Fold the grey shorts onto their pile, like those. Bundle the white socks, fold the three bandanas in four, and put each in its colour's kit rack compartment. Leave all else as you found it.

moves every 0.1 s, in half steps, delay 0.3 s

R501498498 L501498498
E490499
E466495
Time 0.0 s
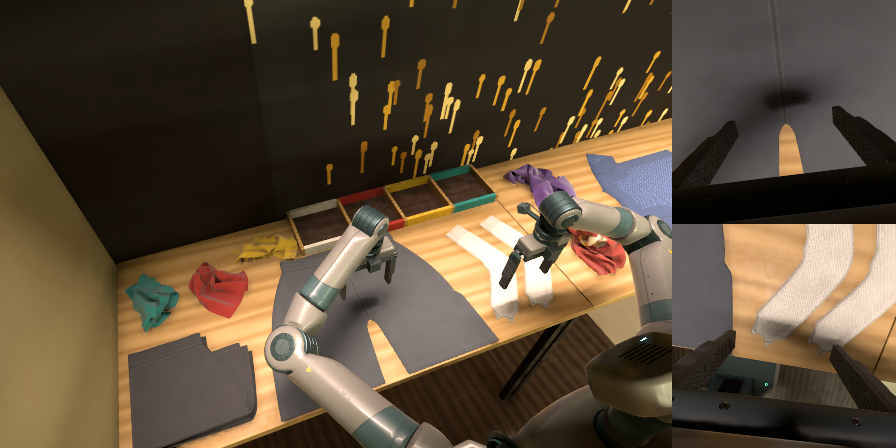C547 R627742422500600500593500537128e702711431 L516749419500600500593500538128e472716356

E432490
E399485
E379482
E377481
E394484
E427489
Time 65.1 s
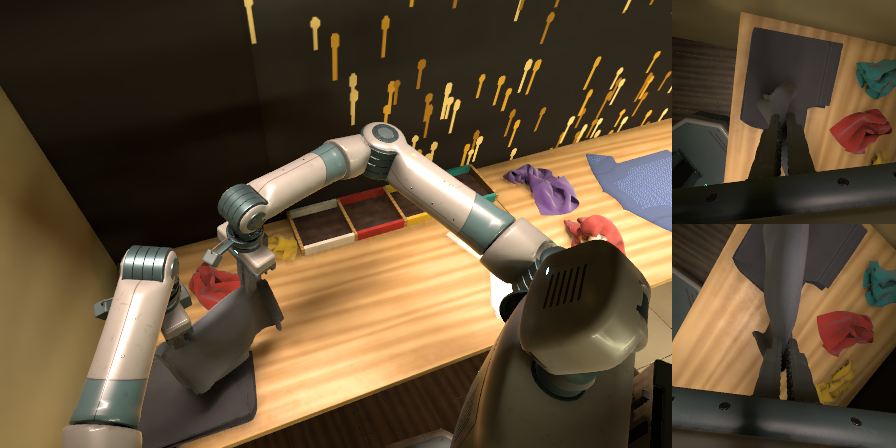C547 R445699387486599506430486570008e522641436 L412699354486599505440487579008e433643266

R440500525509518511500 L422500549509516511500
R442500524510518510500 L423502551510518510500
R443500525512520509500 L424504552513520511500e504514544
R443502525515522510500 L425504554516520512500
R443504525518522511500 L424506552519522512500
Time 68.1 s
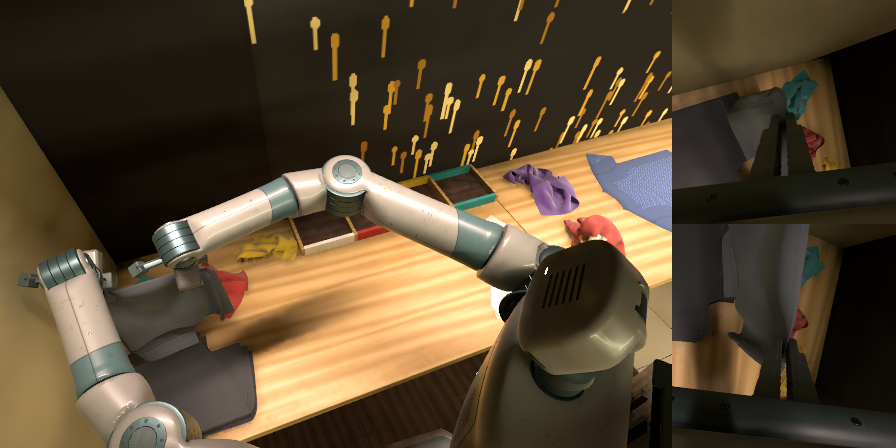C547 R408705402476588541470453583007e503642409 L365704385476588541481454587008e436656292

hold
hold
hold
hold
hold
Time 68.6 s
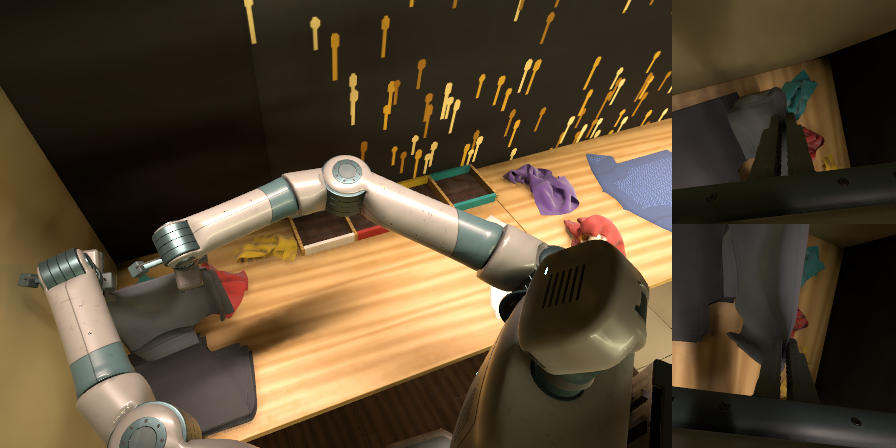C547 R408705402476588541470453583007e503642409 L365704385476588541481454587008e436655292

hold
hold
hold
hold
hold
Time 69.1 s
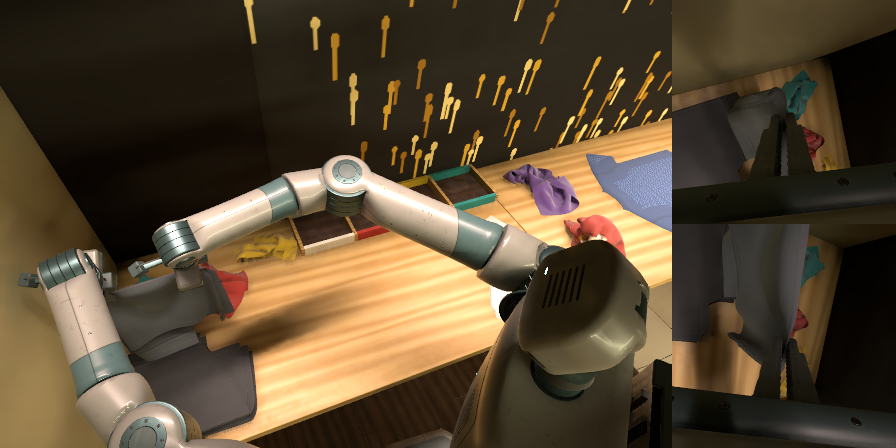C547 R408705402476588541470453583007e503642409 L365704385476588541481454587008e436655292

hold
R505506497 L504506495
R507516492 L507516492501502502500
R507532484501500502500 L507532484
R508544477504500502500 L509544479504502502500
R512552468 L511552471e489534451
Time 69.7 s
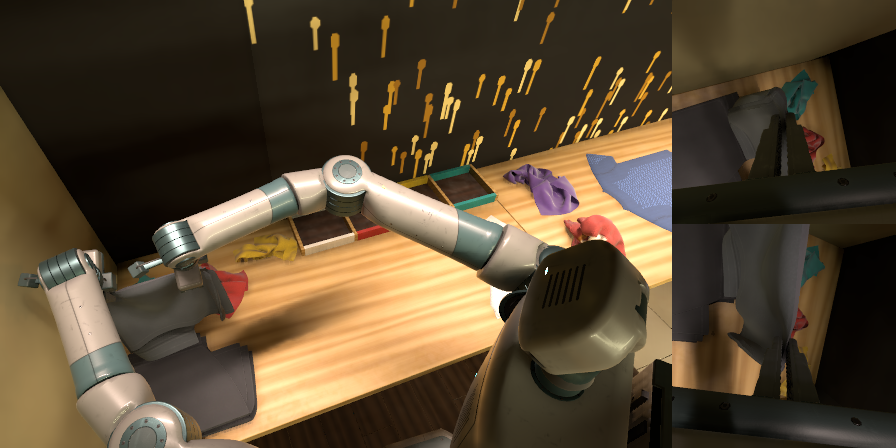C547 R408706401476588541470453583007e502643409 L365705385476588541481454587008e436656291

R515554462504500502500 L513556465505500502500
R518556455504502502500 L516556459505500502500
R521556451506500503500 L518556455505500502500
R522556449 L521554451506500503500
R523554448506500503500e485528474 L523554448506502503500
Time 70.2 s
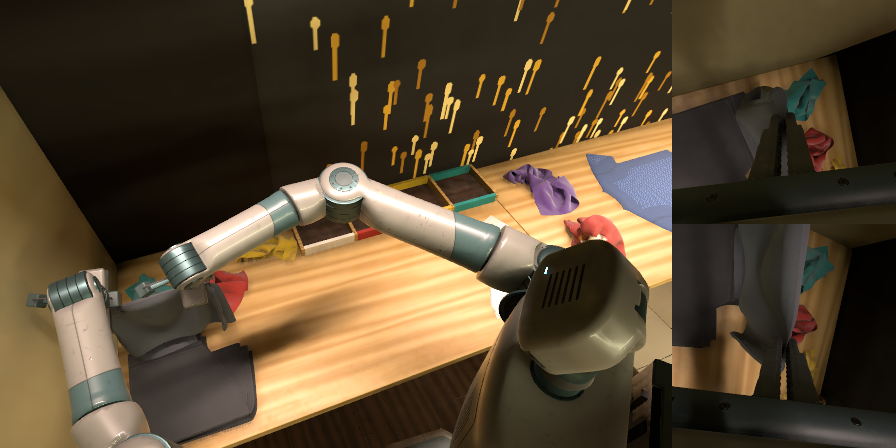C547 R410714396475587543470451582007e502647409 L366714380475587543482452586008e434661283

R526552449 L524552445
R525548447505500502500 L526550444505502502500
R524548445505500502500 L526548444505500502500
R523550443505500502500 L527550446507500501500
R523552443505500502500 L525550447505500502500e506530433
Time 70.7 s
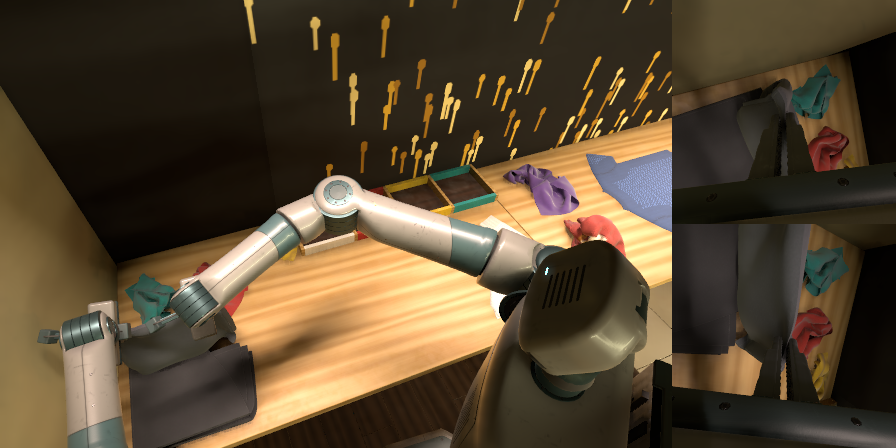C547 R413726386473585546471447580007e499652405 L369726370474585546483449584008e431669267

R523550443506500503500 L525550447507500501500
R524550445506500503500 L524550445506500503500
R524550445506500503500 L526552444508500502500
R523548448508502502500 L523552443508502502500
R523548448508500502500 L524552445508502502500
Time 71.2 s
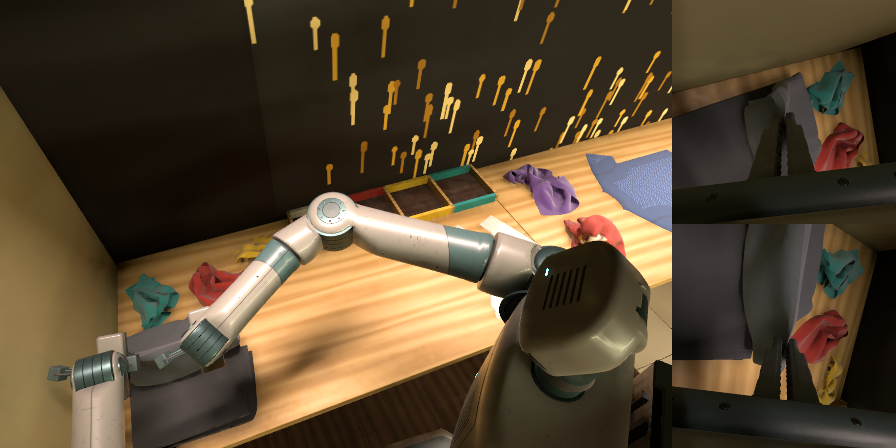C547 R417736375472582549472444578007e496658399 L374736360473582550484445582007e432675252

R523548448509500504500e485536444 L522550446509500504500
R522548446509500504500e489532444 L524550445509500504500
R524550445509500504500 L525548442509500504500
R523548443509500504500 L525546442508500502500
R525550442509500504500 L527548441509500504500
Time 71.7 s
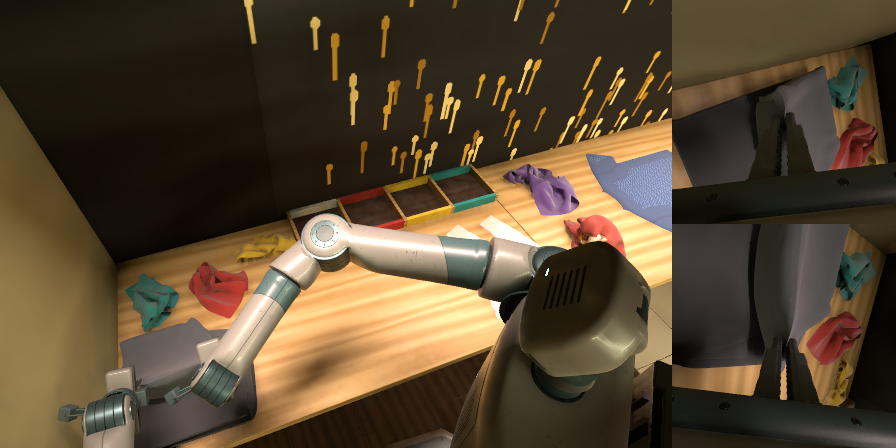C547 R421746365471579554473439575007e494665390 L378747349471579554485440579007e435682238

R525548442510500506500 L525548442511500503500
R523544443510500506500 L521544444512500505500
R521538447510500506500 L521538451511502503500
R519532457509500504500 L519530460509500504500
R515524469 L515522469508500502500
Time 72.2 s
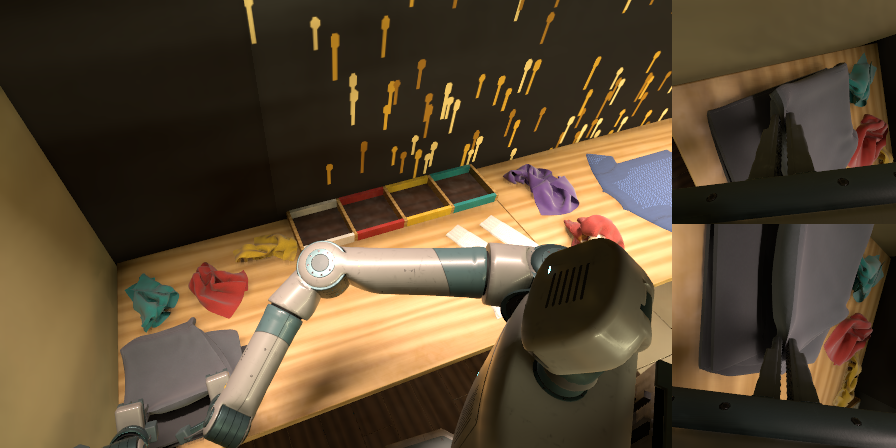C547 R425756353469575559475434571007e492672379 L382757337469575559486435575007e440687224

R510514481505500502500 L512514481
hold
hold
hold
hold
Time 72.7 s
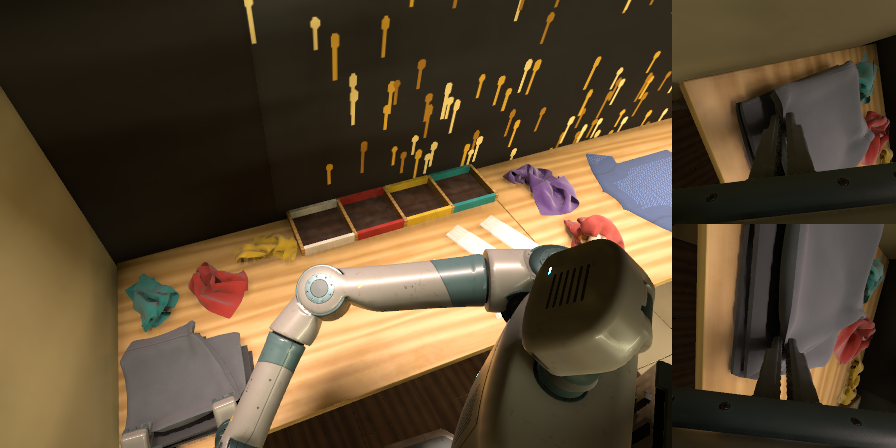C547 R428762346467570563476429567007e492679368 L384762330468570564487430571007e444690215

hold
R505498497 L505498497
R508500493 L506500494
R512502489 L509502488
R513504483 L511504482498500501500
R514504480 L513504479
R513504479e506522490 L512504477
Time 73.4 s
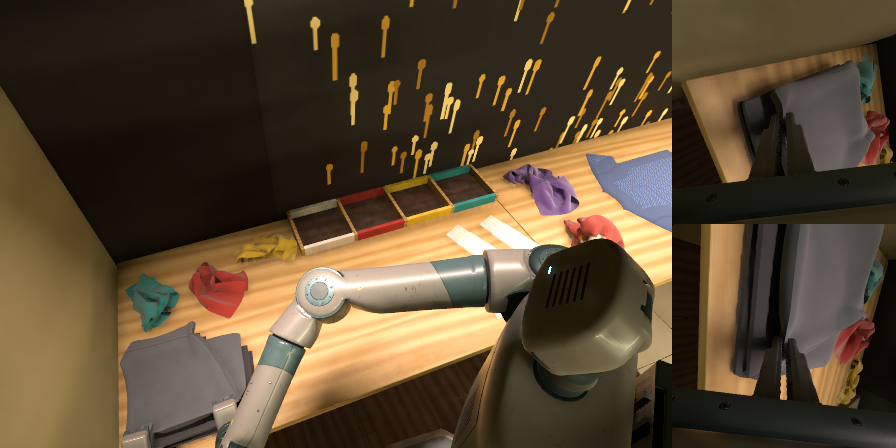C547 R428762345467570563476429566007e492679368 L384762330468570564487430571007e445690215

R512502481499500498500e506524494 L511504480
R512502484e505526493 L509504483
Re503518494
hold
hold
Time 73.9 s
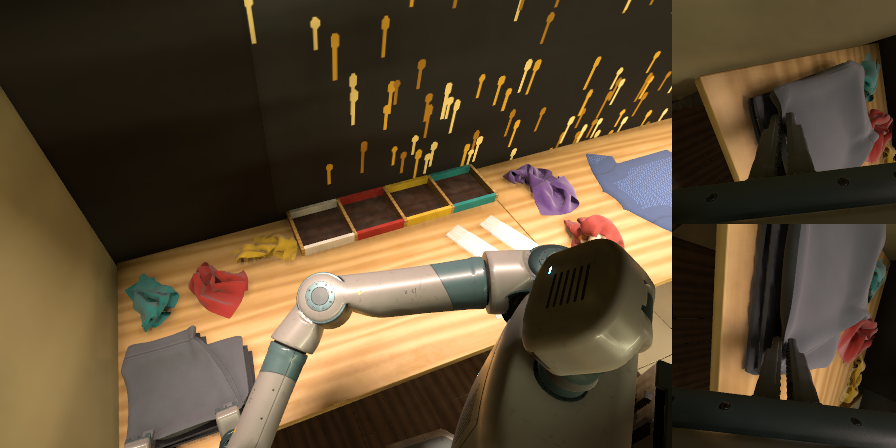C547 R430763342467570563476429566007e492682366 L386763326468570563488430571008e446690212

R503498498498500501500
hold
hold
hold
R501496502500500500503 L503498501497500499505
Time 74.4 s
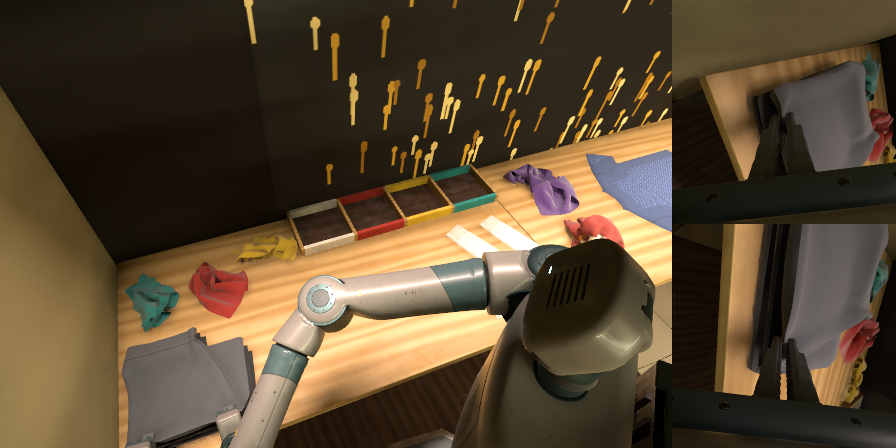C547 R430764341468571563476429567007e493683366 L386764325468570564488430571008e447690211

R502492503500500500513 L501494502497500499512
R499488507 L500490504
R499486507500500500510 L499488507500500500510
R500484509 L500482509
R501484506 L502482508
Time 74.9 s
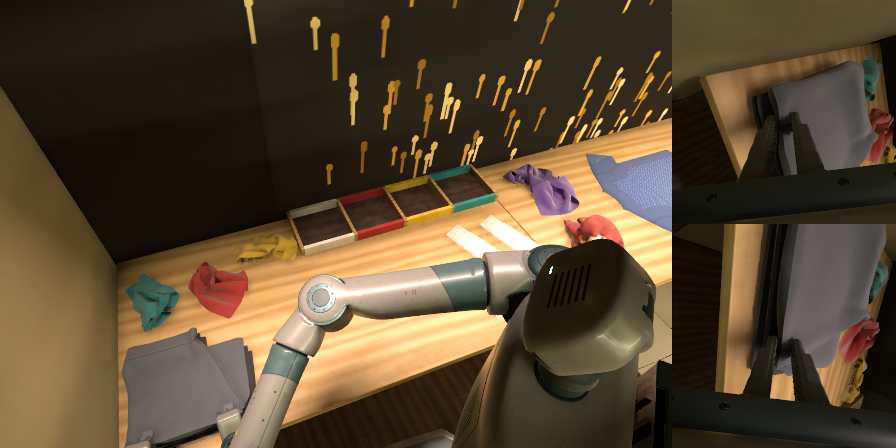C547 R430763341468571563476430567020e492683366 L386763325468571563487431571020e447690211

L503486505
hold
hold
hold
hold
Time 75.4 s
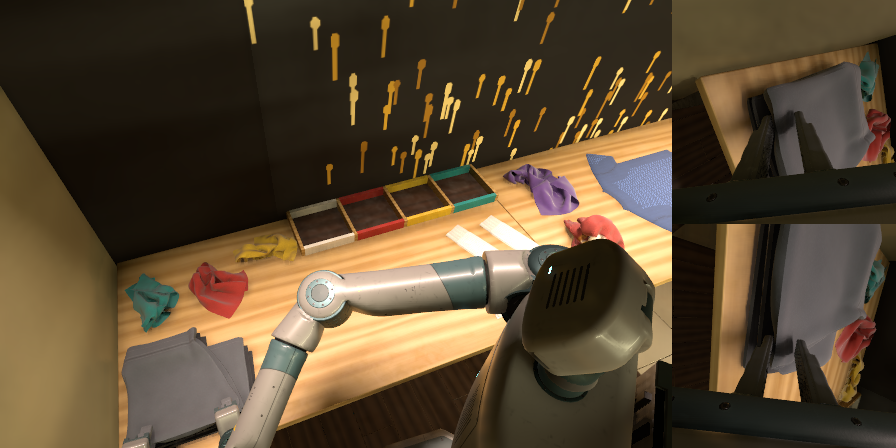C547 R430761342468571563476430567030e492682367 L386761326468571563487431571030e446689211

R504498502
L504496502
L502496503
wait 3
R509488492 L508488491
R518480483 L514480480
R533466472 L520466466
R545454465 L523456459498500501500
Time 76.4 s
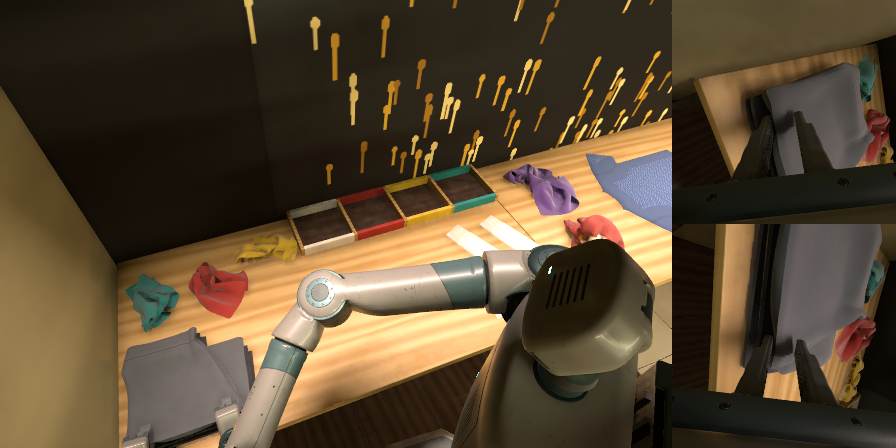C547 R430761342468571563476430567030e492682368 L386761327468571563487431571030e446689212

R551442476495500498500 L524444466495500498500
R552434491489500497504 L521438477489500497505
R552430507483500494500e499458563 L520434491485500494500
R554430518477500492500e502452577 L518434499480500493500
R559428527473502490500e505430587 L518434504477500492500
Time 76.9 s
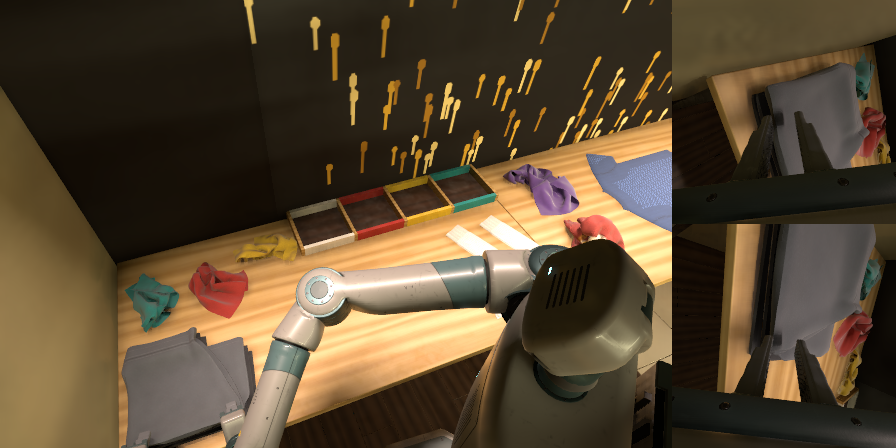C547 R436755337467571562476430567030e492679368 L389755321468571563487431571030e448685205

R563428531473502488505e511412593 L521432504476500490505e482478522
R568428535473502488500e516406594 L525432507476500490500e472458536
R572426538473500488500e524400595 L527434508476500490500
R576428542473500488500e533416603 L528434509474500491500
R578428548473500488500e541434610 L531436510476500490500
